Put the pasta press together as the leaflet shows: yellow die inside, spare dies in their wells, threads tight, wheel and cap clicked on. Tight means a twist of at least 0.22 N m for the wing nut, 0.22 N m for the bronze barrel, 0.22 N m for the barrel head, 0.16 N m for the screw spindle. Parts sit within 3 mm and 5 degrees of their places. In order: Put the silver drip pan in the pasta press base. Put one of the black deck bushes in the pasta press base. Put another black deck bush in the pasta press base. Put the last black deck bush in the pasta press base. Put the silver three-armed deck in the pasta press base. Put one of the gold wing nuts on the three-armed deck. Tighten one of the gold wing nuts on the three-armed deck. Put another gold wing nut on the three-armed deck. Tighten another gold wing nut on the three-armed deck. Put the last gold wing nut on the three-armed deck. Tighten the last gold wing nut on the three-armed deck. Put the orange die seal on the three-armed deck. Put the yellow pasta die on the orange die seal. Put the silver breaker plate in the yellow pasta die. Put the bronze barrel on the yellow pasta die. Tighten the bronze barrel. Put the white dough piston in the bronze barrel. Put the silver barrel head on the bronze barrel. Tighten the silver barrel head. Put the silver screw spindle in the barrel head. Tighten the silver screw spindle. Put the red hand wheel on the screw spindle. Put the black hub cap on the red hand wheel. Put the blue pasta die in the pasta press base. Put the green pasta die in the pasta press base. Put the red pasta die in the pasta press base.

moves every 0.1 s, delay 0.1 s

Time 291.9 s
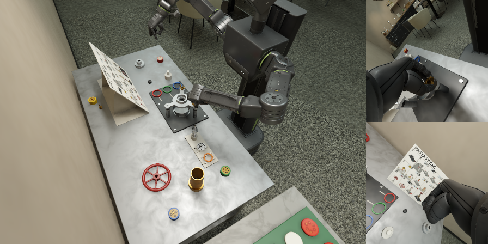C554 R465653500500600500412500452000t518537568i514541605m505537562r492534555l481532550e507628581 L516703428500600501509501400009t512473604i521452606m505449605r491464547l482465542e579643370

L501500500500526500500
L500500500500526500500
L500501500500525499500
L501501500500525499500
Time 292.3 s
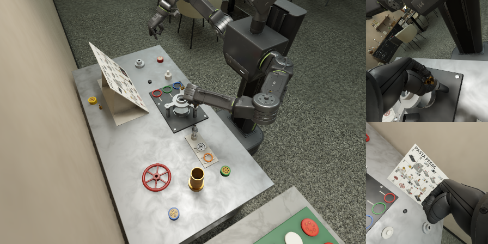C554 R465653500500600500412500452000t518537568i514541605m505537562r492534555l481532550e507628581 L516703428499600501481501402009t512472604i521452606m505449605r491464547l482465542e574646372

L501500500500526499500
L501500500500526500500
L501500500500523500500
L501500500500519500500
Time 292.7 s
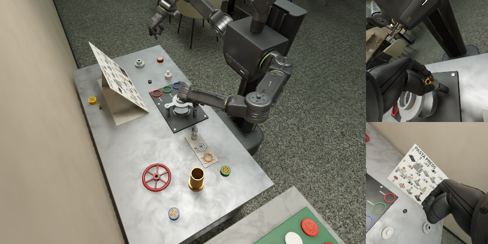C554 R465653500500600500412500452000t518537568i514541605m505537562r492534555l481532550e507628581 L516703428500600501452501412009t512472604i521452606m505449605r491464547l482465542e567647376

hold
L501500500500507500500
hold
hold
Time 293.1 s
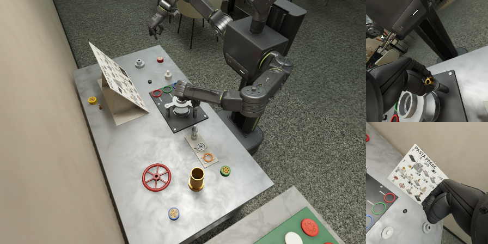C554 R465653500500600500412500452000t518537568i514541605m505537562r492534555l481532550e507628581 L516703428500600501441501419009t512472604i521452606m505449605r491464547l482465542e564643379

Lt500487495i497508497m500508497
hold
L501499500
Le498495502
hold
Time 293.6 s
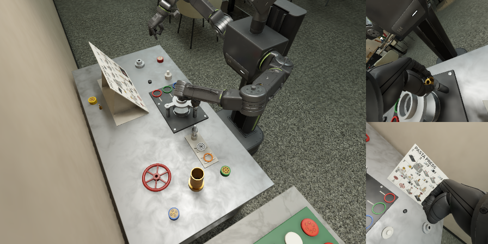C554 R465653500500600500412500452000t518537568i514541605m505537562r492534555l481532550e507628581 L516703428500600501440501420010t512473604i520452606m505449605r491464547l482465542e564642379

L501498500
Le498494503
hold
L500498500
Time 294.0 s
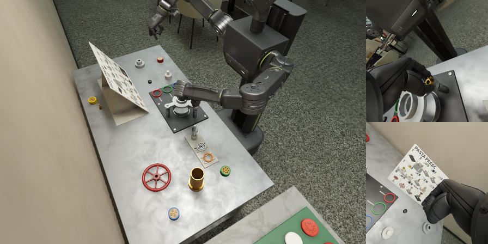C554 R465653500500600500412500452000t518537568i514541605m505537562r492534555l481532550e507628581 L516703428501600502440502420010t512473604i520452606m505449605r491464547l482465542e564641380

L501497500
L501499500
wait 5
Lt500488496i498507497
Lt500494499i499503499m500503499
Lt500501500i500499500m500499500
Li500499500
Lt500502500i500498500m500498500
Lt500502500i500498500m500498500
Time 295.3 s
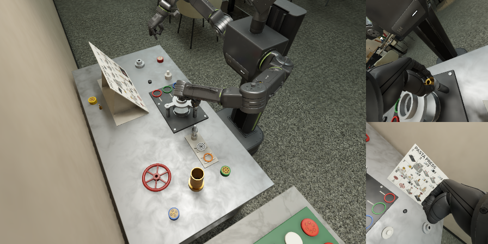C554 R465653500500600500412500452000t518537568i514541605m505537562r492534555l481532550e507628581 L516702428500600501440501420013t512475604i521450606m505448606r491464547l482465542e564640380

L501500500t500504500i500497500m500496500
Lt500509500i500487499m500491500r500500501l500501503
Lt500514500i499484499m500487500r500502505
Lt501510500m500489500r500501504l501502505
Ll500501502
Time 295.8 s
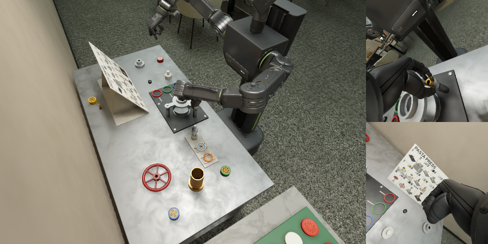C554 R465653500500600500412500452000t518537568i514541605m505537562r492534555l481532550e507628581 L516703428500600501440501420032t512483605i521439605m505439606r491465549l481465544e564640380

Li500498500r501502503l501502503
Lr501502503
Lr500501503l501501502
hold
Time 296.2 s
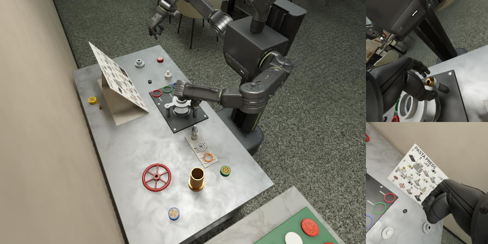C554 R465653500500600500412500452000t518537568i514541605m505537562r492534555l481532550e507628581 L516703428500600501440501420044t513489604i520432605m505432606r492467553l482468548e564640380

L501495500
L501490500r500499501l500499501e500491503
L501486500500496500500e503489501
L502485500502491500500e507489497
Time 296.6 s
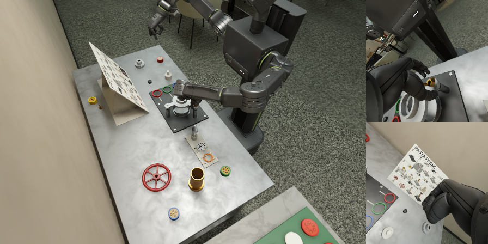C554 R465653500500600500412500452000t518537568i514541605m505537562r492534555l481532550e507628581 L516701428500600501440501420044t513489604i520432605m505432606r492466555l482467549e564639380

L502486500503485499500
L503488499505481499500
L503491499506479499500
L503493499506478499500
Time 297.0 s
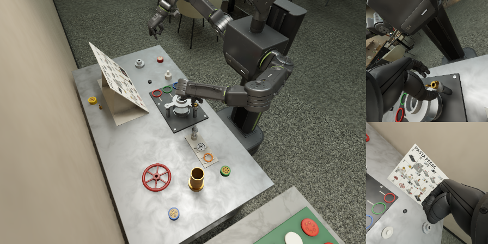C554 R465653500500600500412500452000t518537568i514541605m505537562r492534555l481532550e507628581 L516697428501600505453505412044t513489604i520432605m505432606r492466556l482467550e567636378

L503495499506477499500
L503495499506477499500
L503496499506477500500
L504496499506478500500e524512486
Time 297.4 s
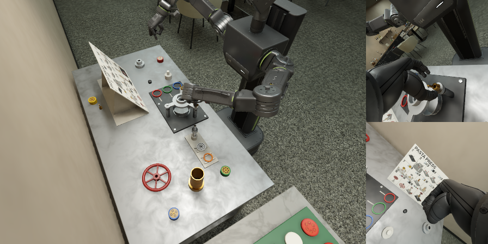C554 R465653500500600500412500452000t518537568i514541605m505537562r492534555l481532550e507628581 L517695428500599511477511403044t513489604i520432605m505432606r492466556l482467550e574637374

L504496500506478499500e525516486
L504496500506477499500
L504497500506477499500
L503497500506477500500
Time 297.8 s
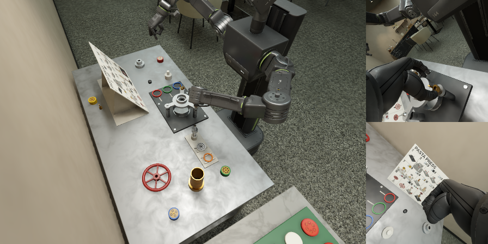C554 R465653500500600500412500452000t518537568i514541605m505537562r492534555l481532550e507628581 L517694428498599517501517401044t513489604i520432605m505432606r492466556l482467550e582641369

L504497500506478499500
L504497500506478499500
L504497499506478499500
L504497499506477500500
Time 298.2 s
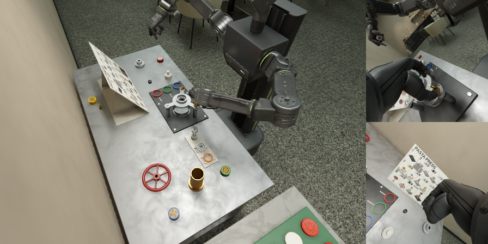C554 R465653500500600500412500452000t518537568i514541605m505537562r492534555l481532550e507628581 L518693428493597522528523407044t513489604i520432605m505432606r492466556l482467550e591642366

L504497500506477500500e523495496
L504497500506477500500
L503497501506478499500
L503497500506478499500e519497498
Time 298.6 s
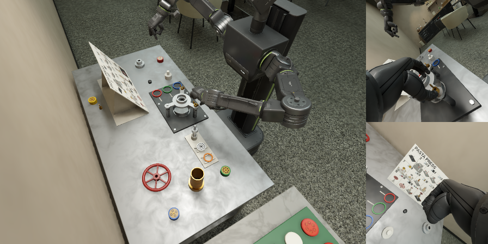C554 R465653500500600500412500452000t518537568i514541605m505537562r492534555l481532550e507628581 L519693428488596526551529419044t513489604i520432605m505432606r492466556l482467550e599640365

L503497500505479499500e517496499
L504497500505481500500e515494500
L503497501504485500500e511491501
L503497501503488500500
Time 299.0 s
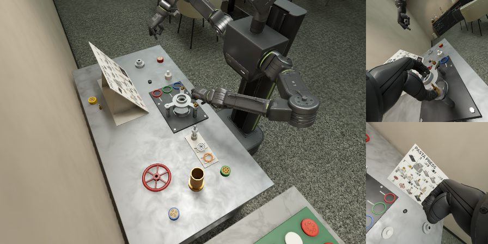C554 R465653500500600500412500452000t518537568i514541605m505537562r492534555l481532550e507628581 L519692428483595528566532432044t513489604i520432605m505432606r492466556l482467550e603639364

L502498501502492500500
hold
hold
hold
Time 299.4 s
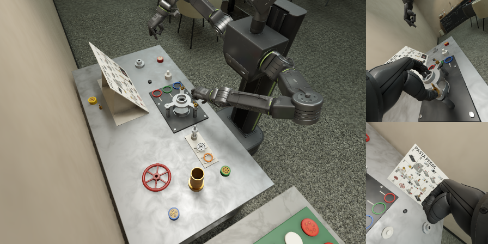C554 R465653500500600500412500452000t518537568i514541605m505537562r492534555l481532550e507628581 L520691428481594529572533439044t513489604i520432605m505432606r492466556l482467550e605636365

hold
hold
hold
L501500501
L501500502
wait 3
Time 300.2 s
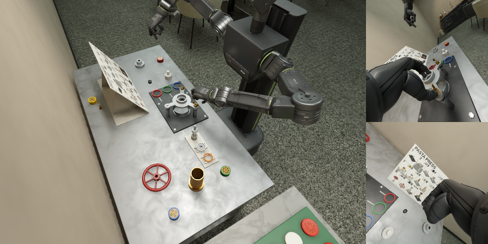C554 R465653500500600500412500452000t518537568i514541605m505537562r492534555l481532550e507628581 L520691428481594529571533439044t513489604i520432605m505432606r492466556l482467550e605636365

hold
Lt507497501i500495500m500498500
Lt529482497i501481497m500490501r500503506l500501502
Lt543462485i502462489m500469500r498488534l499498518
Lt538446470i502456480m499454490r494448544l492476536
Lt509441462i501467480m498452480r494418524l483440526
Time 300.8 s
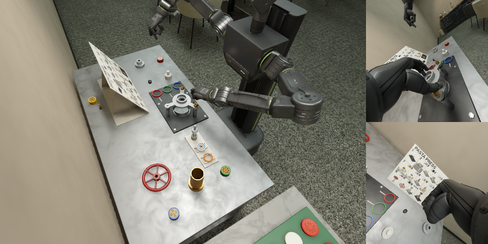C554 R465653500500600500412500452000t518537568i514541605m505537562r492534555l481532550e507628581 L520691428481594529571533439045t540474602i521413603m505420607r492468566l482468555e605636365

Lt490456469m498469481r495423493l485435506
Lt489478483i500495494l489456490
Lt494494496i499504503m500499498l499484490
Lt497507506i494524518m499521513r501508506l501499499
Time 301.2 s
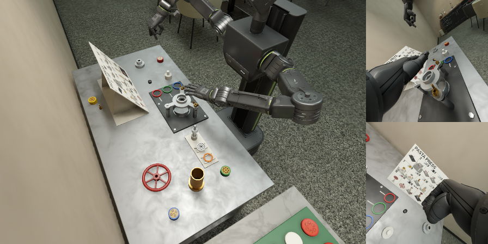C554 R465653500500600500412500452000t518537568i514541605m505537562r492534555l481532550e507628581 L520691428481594529571533439026t551415563i522381583m504373588r485383586l466404579e605636365

Lt493519511i492552525m500565514r503546518l504523511
Lt484531509i494569517m501584483r505578498l510556502
Lt475538500m502564463r506572464l513562479
Lt477531495i500528498m502529465r505541455l509542465
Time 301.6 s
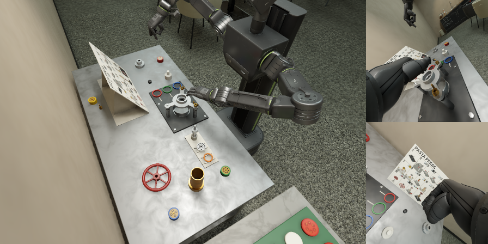C554 R465653500500600500412500452000t518537568i514541605m505537562r492534555l481532550e507628581 L520691428481594529571533439000t542431574i514427608m503435601r487426601l472426587e605636365

Lt485519495m501506485r502510471l506513471
Lt493508499i500503499m500502494
Lt498502499m500500496r500500498l501499495
L501501500t499501499m500500497l500500498
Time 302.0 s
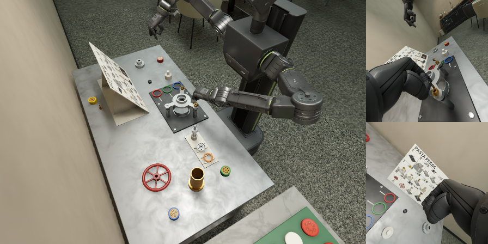C554 R465653500500600500412500452000t518537568i514541605m505537562r492534555l481532550e507628581 L520691428481594529571533439000t520461569i514457605m505464566r492466556l481468552e605636365

L501504500t499501499
L501508500t498501499
L502512500
L502514500t499500499
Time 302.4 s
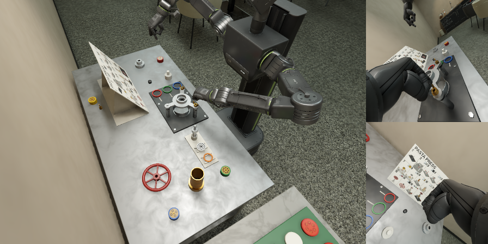C554 R465653500500600500412500452000t518537568i514541605m505537562r492534555l481532550e507628581 L520693428481594529571533439000t519463568i515460605m505464563r492466556l481468550e604636365

L502516500
L501515500
L500514500
L500512501
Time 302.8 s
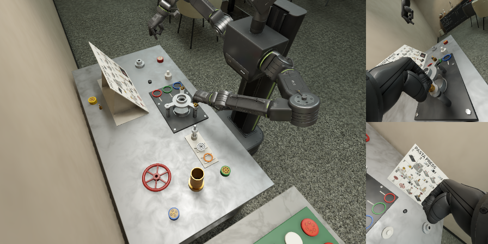C554 R465653500500600500412500452000t518537568i514541605m505537562r492534555l481532550e507628581 L520698428481594529571533439000t518463567i515460604m505464563r492466556l481468550e603639364

L500509501
L501506501
L501503500500500500500
hold
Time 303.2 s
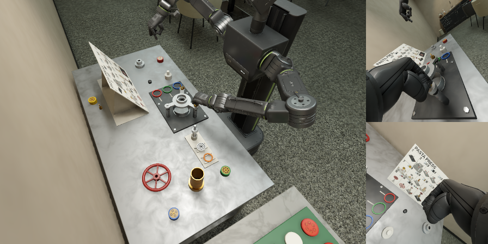C554 R465653500500600500412500452000t518537568i514541605m505537562r492534555l481532550e507628581 L519701428481594529571533439000t518463567i515460604m505464563r492466556l481468550e602640364

hold
hold
hold
L501500498
L501500495
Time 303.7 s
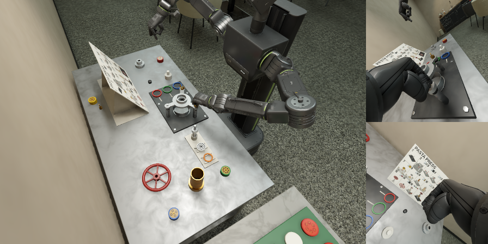C554 R465653500500600500412500452000t518537568i514541605m505537562r492534555l481532550e507628581 L520701428481594529571533439000t518463567i515460604m505464563r492466556l481468550e602641364

L501500493
L500499492
L499499492
L498499493
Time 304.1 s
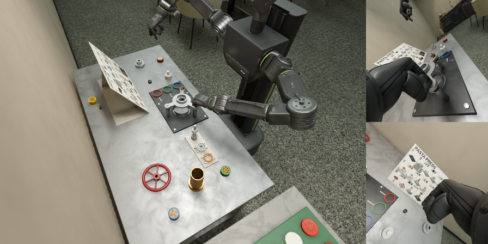C554 R465653500500600500412500452000t518537568i514541605m505537562r492534555l481532550e507628581 L519701426481594529571533439000t518463567i515460604m505464563r492466556l481468550e603642364

L496500493
L495500493500500500500
L494500494
L493499495
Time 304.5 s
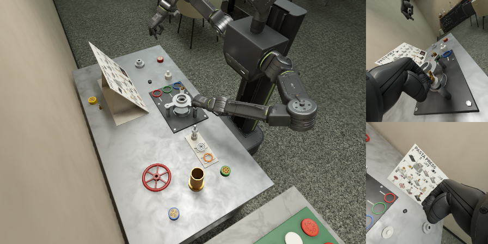C554 R465653500500600500412500452000t518537568i514541605m505537562r492534555l481532550e507628581 L518701424481594529571533438000t518463567i515461604m505464563r492466556l481468550e604644364

L493499497
L492499499
L493500501
L493500502
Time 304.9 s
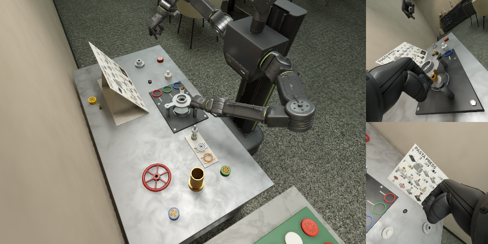C554 R465653500500600500412500452000t518537568i514541605m505537562r492534555l481532550e507628581 L516701423481594529572533438000t518463567i515462604m505464563r492466556l481468550e603645363

L493500503
L494500504e489495502
L494500505
L495500507
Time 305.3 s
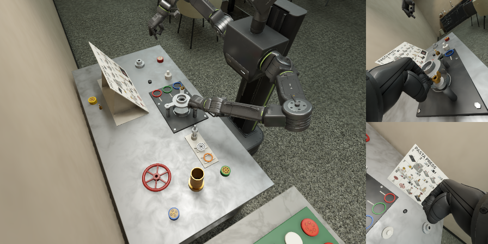C554 R465652499500600500412500452000t518537568i514541605m505537562r492534555l481532550e507628581 L514701424481594529572533439000t518463568i515463603m505464563r492466556l481468550e600645364

L496500508
L498500509i499495502
L500500509i499494502
L502500510i499494502
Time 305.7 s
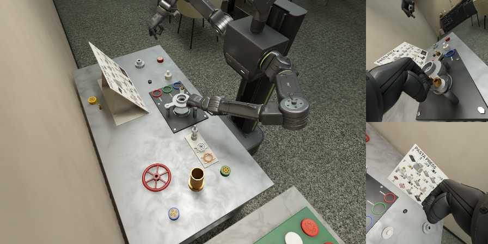C554 R465653499500600500412500452000t518537568i514541605m505537562r492534555l481532550e507628581 L512701426481594529572533439000t518463568i515463604m505464563r492466556l481468550e597643364

L503499510i498492502
L504499510
L505499509
L506499508i499495501
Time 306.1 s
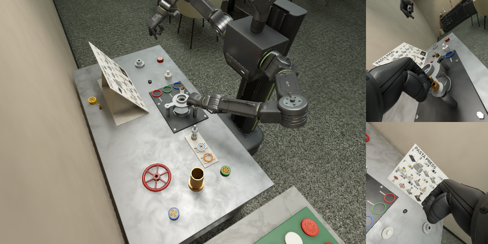C554 R465653499500600500412500452000t518537568i514541605m505537562r492534555l481532550e507628581 L513701428481594529572533439000t518463567i514459605m505464563r492466556l481468550e595640365

L508499507
L509499506i499496501
L509499504
L509500503i499498500
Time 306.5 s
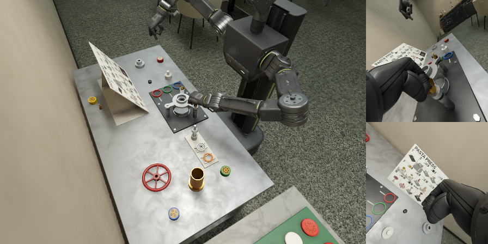C554 R465653500500600500412500452000t518537568i514541605m505537562r492534555l481532550e507628581 L514701430481594529572533439000t518463567i514457606m505464563r492466556l481468550e596639365

L510500502
L510500501
L510500499
L509500497i500501500
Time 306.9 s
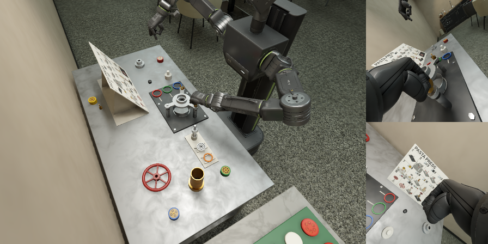C554 R465653500500600500412500452000t518537568i514541605m505537562r492534555l481532550e507628581 L517701430481594529572533439000t518463567i514456606m505464563r492466556l481468550e597638365

L509500496
L508500495i500503499
L507500494i501505498
L506500492i501507497
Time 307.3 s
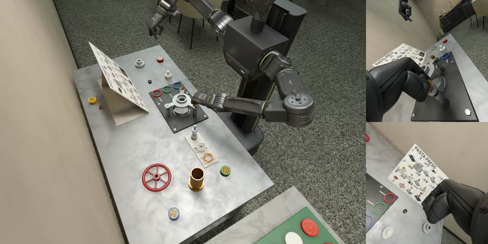C554 R465653500500600500412500452000t518537568i514541605m505537562r492534555l481532550e507628581 L519701429481594529571533438000t518463567i513453606m505464563r492466556l481468550e600639365

L505501491i501509497
L503500490
L500501490
L500500500500500500500i501509497
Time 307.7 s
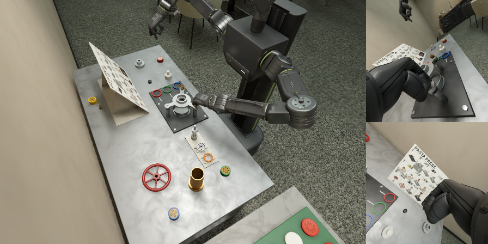C554 R465653500500600500412500452000t518537568i514541605m505537562r492534555l481532550e507628581 L520701427481594529571533438000t518463567i514458605m505464563r492466556l481468550e603642364

hold
Li500502500
hold
Li500498501
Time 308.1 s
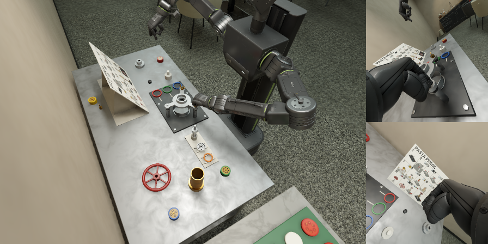C554 R465653499500600500412500452000t518537568i514541605m505537562r492534555l481532550e507628581 L520701427481594529571533438000t518463567i515462604m505464563r492466556l481468550e602641364

Li500498501
hold
L500500499
hold
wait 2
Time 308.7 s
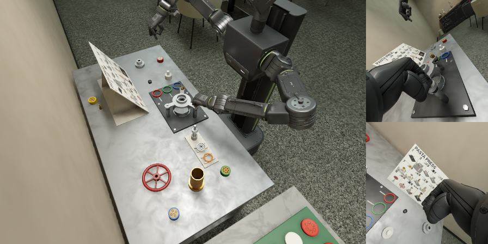C554 R465653500500600500412500452000t518537568i514541605m505537562r492534555l481532550e507628581 L519702427481594529571533438000t518463567i515460605m505464563r492466556l481468550e602642364

hold
hold
hold
L501500499
L501500498
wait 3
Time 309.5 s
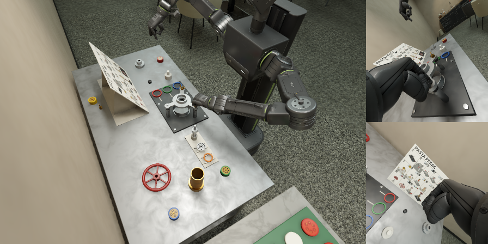C554 R465653500500600500412500452000t518537568i514541605m505537562r492534555l481532550e507628581 L520702427481594529571533438000t518463567i515460605m505464563r492466556l481468550e603642364

Li499500500
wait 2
L501500498
hold
L501500498
hold
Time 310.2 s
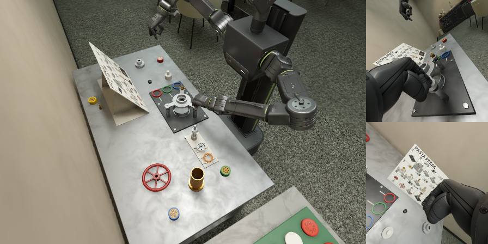C554 R465653500500600500412500452000t518537568i514541605m505537562r492534555l481532550e507628581 L520702426481594529571533438000t518463567i514459605m505464563r492466556l481468550e603643364

hold
hold
hold
L500499498
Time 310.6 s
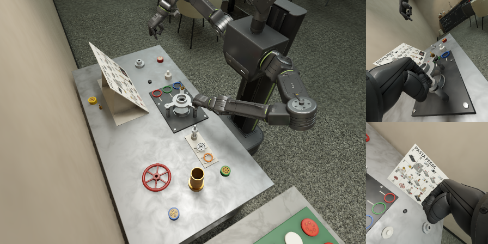C554 R465653500500600500412500452000t518537568i514541605m505537562r492534555l481532550e507628581 L520702426481594529571533438000t518463567i514459605m505464563r492466556l481468550e603643364

hold
hold
hold
L501500499
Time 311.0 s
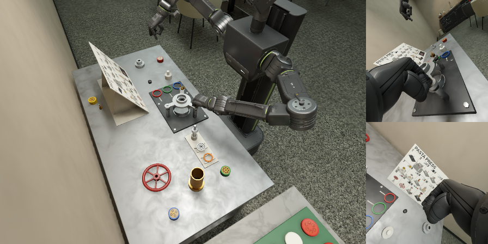C554 R465653500500600500412500452000t518537568i514541605m505537562r492534555l481532550e507628581 L519702426481594529571533438000t518463567i514459605m505464563r492466556l481468550e603643364

hold
hold
L500500498
L500500497
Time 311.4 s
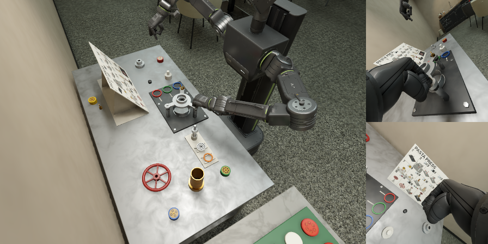C554 R465653500500600500412500452000t518537568i514541605m505537562r492534555l481532550e507628581 L520702426481594529571533438000t518463567i514459605m505464563r492466556l481468550e604643364

Li500501499
hold
Li500502499
hold
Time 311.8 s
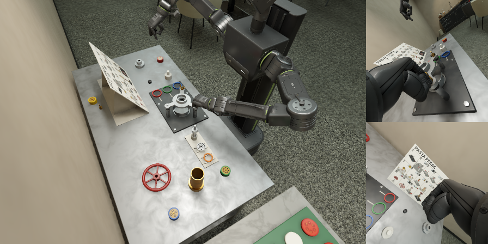C554 R465653500500600500412500452000t518537568i514541605m505537562r492534555l481532550e507628581 L519702425481594529571533438000t518463567i515460604m505464563r492466556l481468550e604644363

hold
hold
L500499498i500502500
L498499496i500501500
L497499495
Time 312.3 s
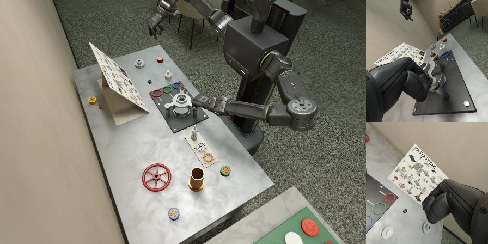C554 R465653500500600500412500452000t518537568i514541605m505537562r492534555l481532550e507628581 L519702425481594529571533438000t518463567i515461604m505464563r492466556l481468550e604644363

L496499495
L495499495500499501500i500499500
L495500496
L494500497
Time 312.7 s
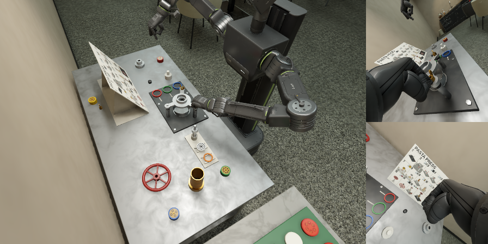C554 R465653500500600500412500452000t518537568i514541605m505537562r492534555l481532550e507628581 L518702424481594529571533438000t518463567i515462604m505464563r492466556l481468550e604644363

L494500498i499498501
L494500499
L494500500
L494500501i499496501
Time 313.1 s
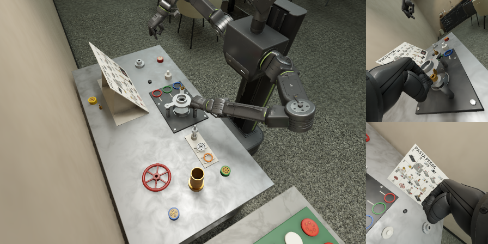C554 R465653500500600500412500452000t518537568i514541605m505537562r492534555l481532550e507628581 L516702423481594529571534439000t518463567i515463604m505464563r492466556l481468550e602645363

L494500501i499495502
L494500502
L494500503i499496502
L495500504i499496501
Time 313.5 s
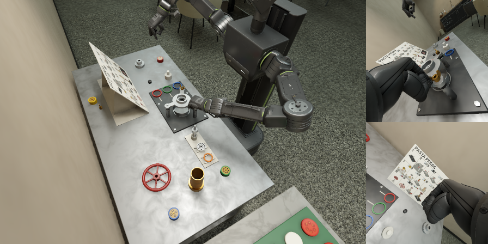C554 R465653499500600500412500452000t518537568i514541605m505537562r492534555l481532550e507628581 L514702423480594529571534439000t518463567i515461604m505464563r492466556l481468550e600645364

L496500505i499495502
L497499506
L497499506
L498499507
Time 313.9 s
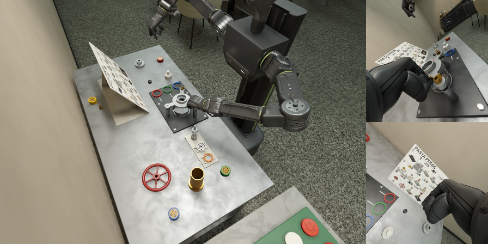C554 R465653499500600500412500452000t518537568i514541605m505537562r492534555l481532550e507628581 L513702424481594529571534439000t518463567i515461604m505464563r492466556l481468550e598645364

L499499507i499494502
L500499507i499495501
L500499507
L501500507i499497501
